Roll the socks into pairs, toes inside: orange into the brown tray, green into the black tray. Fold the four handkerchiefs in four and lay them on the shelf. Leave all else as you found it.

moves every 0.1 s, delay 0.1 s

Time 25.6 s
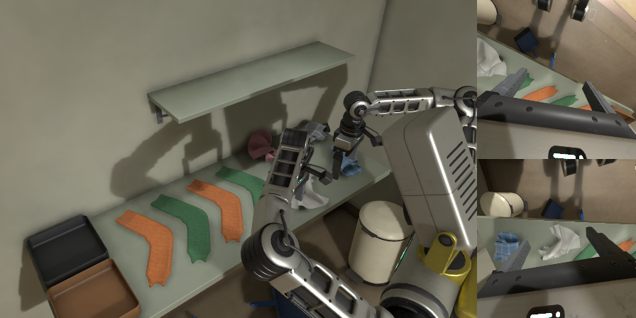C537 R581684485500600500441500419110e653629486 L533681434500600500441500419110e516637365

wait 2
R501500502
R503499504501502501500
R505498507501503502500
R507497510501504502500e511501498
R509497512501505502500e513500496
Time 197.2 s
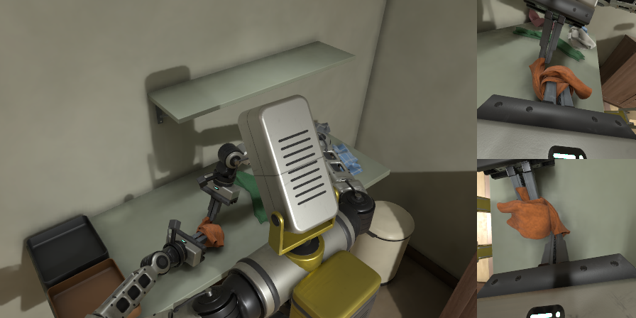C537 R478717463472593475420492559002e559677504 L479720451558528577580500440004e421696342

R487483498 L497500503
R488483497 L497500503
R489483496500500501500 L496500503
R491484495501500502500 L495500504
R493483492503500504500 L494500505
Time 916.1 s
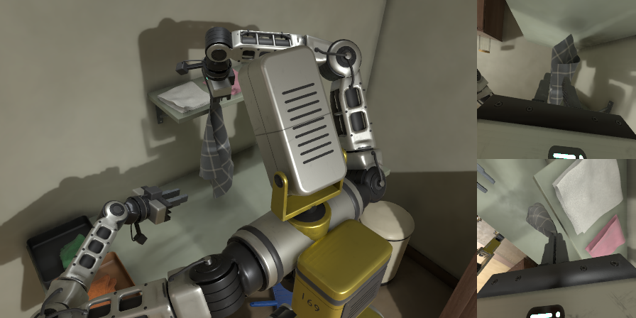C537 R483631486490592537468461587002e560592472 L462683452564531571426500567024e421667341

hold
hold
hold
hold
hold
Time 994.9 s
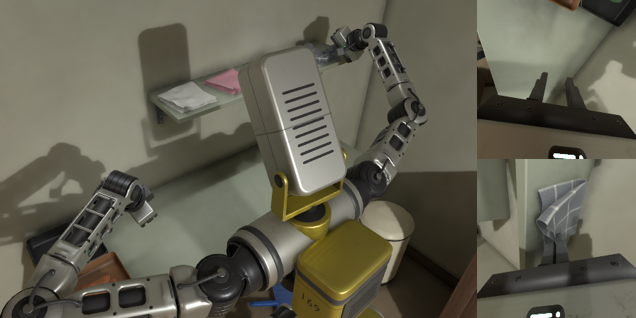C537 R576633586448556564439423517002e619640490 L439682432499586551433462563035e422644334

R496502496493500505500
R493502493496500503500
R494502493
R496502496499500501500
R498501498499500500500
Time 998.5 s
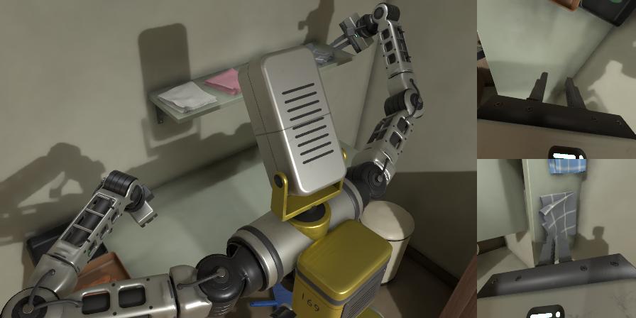C537 R578625575447568551441428536008e614632492 L439682432499586551433462563035e422644334

R491508503493501499500
R491510503493500499500
R492511503494500499500
R493511502494500500500
R493508499496500500500
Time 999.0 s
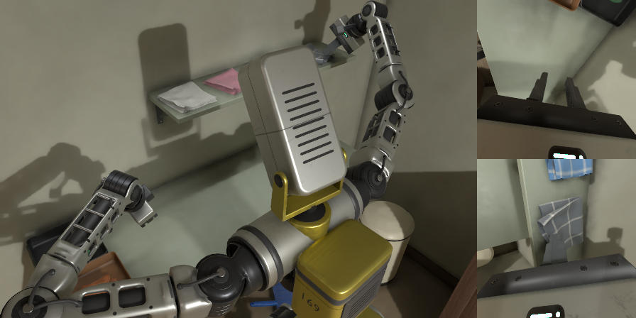C537 R572631577449576541440435547000e607629494 L439682432499586551433462563035e422644334

R492505495
R492503491
R492502490
R491500490
R491500490499500500500
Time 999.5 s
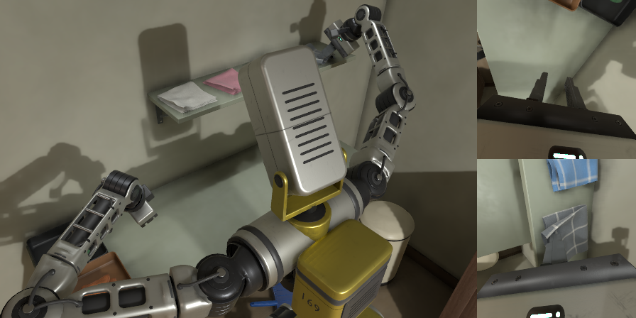C537 R568632573450576540440435547000e611632493 L439682432499586551433462563035e422644334

R493500492
R496500494
hold
hold
hold
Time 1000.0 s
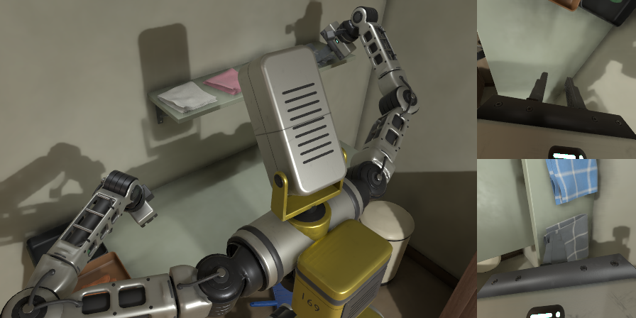C537 R566632569450577540440436548000e612633493 L439682432499586551433462563035e422644334

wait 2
R500501500
R500502500
R500502500
hold
R500501500
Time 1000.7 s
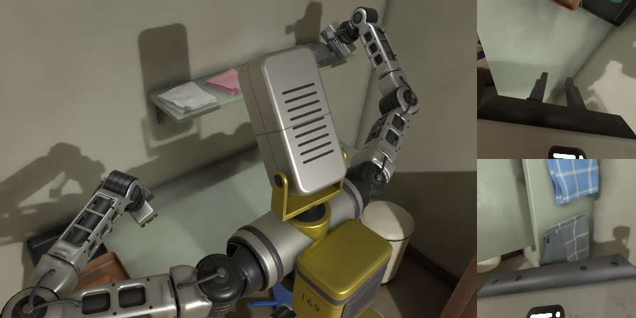C537 R566633569450577540440436548000e613634493 L439682432499586551433462563035e422644334

R500502500
R500502500
hold
hold
hold
R500495500500500500510
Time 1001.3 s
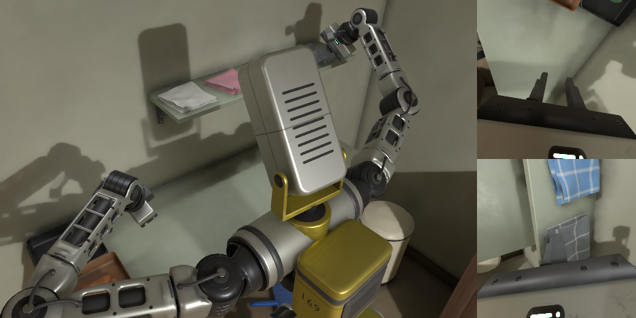C537 R566633569450577540440436548000e613634493 L439682432499586551433462563035e422644334

R501488499
R504481498501500500500
R508478496502501500506
R514480495504502501500
R518484494506502502505
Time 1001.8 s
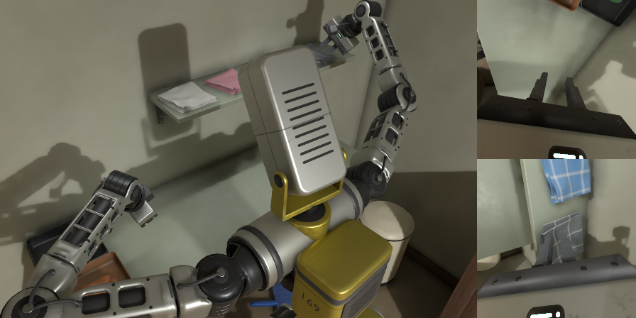C537 R568625568450576542441435547016e612630492 L439682432499586551433462563035e422644334

R521489492507502502500
R522492492508502502503
R518495493507502502500
R513499495504501502500
R506500498502500501500
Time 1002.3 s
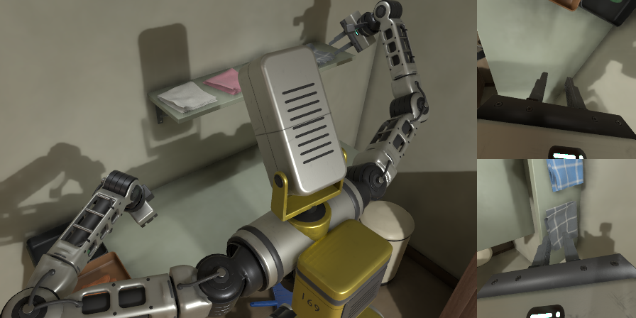C537 R580620564448567554446426540024e621637488 L439682432499586551433462563035e422644334

hold
R500500500
hold
R500499499500501500506 L500500500500500500506
R499497493500501499500
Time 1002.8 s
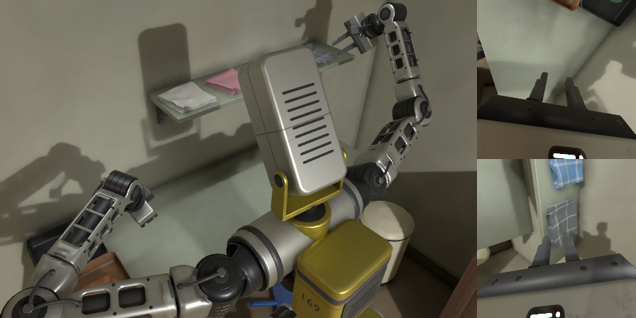C537 R580620564449566554446426540030e621637488 L439682432499586551433462563041e422644334

R498495486500502498512 L501500499500499500511
R496493477500504498500 L502499498
R494493470500505497514 L503499498500500500510
R493494467501505497500 L503499497
R493496467500504497513 L503499497500500500511
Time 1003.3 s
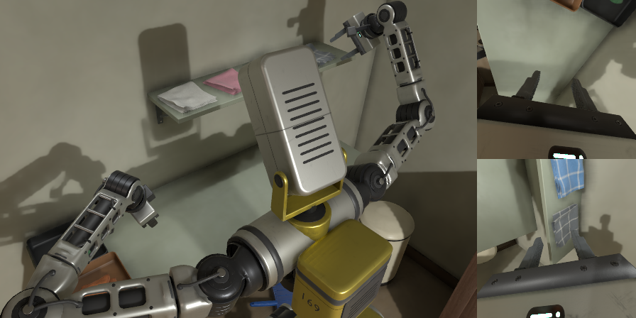C537 R577617549457568559445428543068e624640486 L441681431499586551432462563073e422644334

R493498467500504497500 L503499498
R493500467500504497514 L503499498500500499511
R492502467500504498500 L503499498
R492502468500504499507 L503498498500500500506
R494503474499503499500 L503499499
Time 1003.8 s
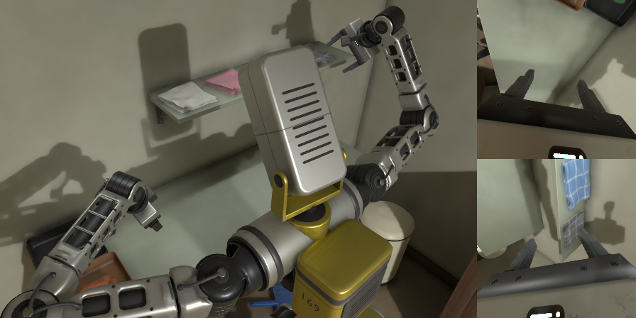C537 R574617531465569563446430547090e626642485 L442681430499586551432462563090e422644333

R496503481499502499500 L502499499
R498502491
hold
R500500500500500500500
hold
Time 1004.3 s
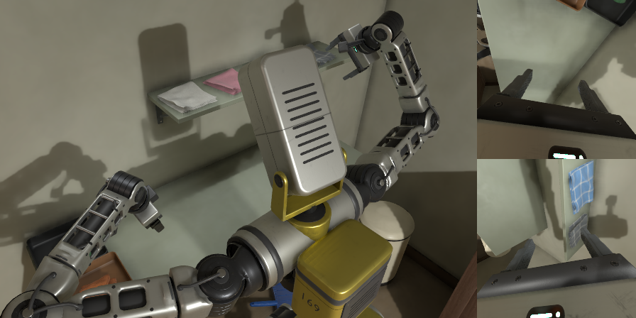C537 R573618527466570563447430548090e626642484 L443680429499586551432462563090e422644333

hold
hold
hold
hold
hold
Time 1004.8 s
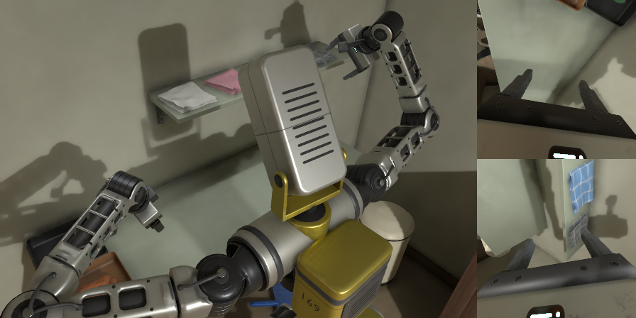C537 R573617527466570563447430548090e626642484 L443680429499586551432462563090e422644333

hold
hold
hold
hold
hold
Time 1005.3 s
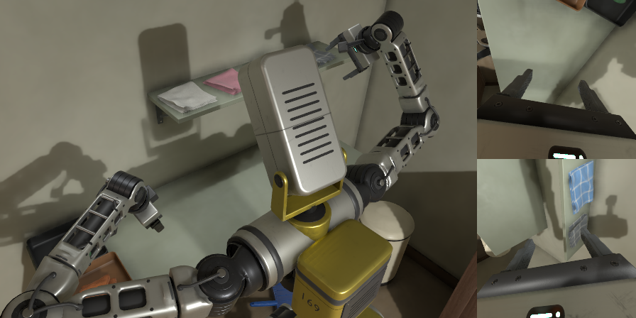C537 R573617527466570563447430548090e626642484 L443680429499586551432462563090e422644333

done
